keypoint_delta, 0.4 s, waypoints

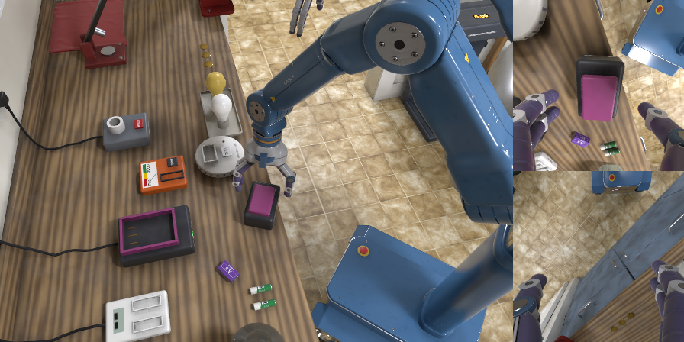R 154 646 1016, 0 100 0, -53 0 -85, 126, tips 0 -75 146, 12 74 147, -12 74 147. L 21 764 506, -4 99 -17, 98 0 -21, 99, tips 0 59 146, 12 -57 147, -12 -57 147. Camera 1760, 0 81 59, 100 -1 0

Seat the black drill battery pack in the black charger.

R500500500499500501499500501 L500550496504501500495500502t500500500i500500500m500500500
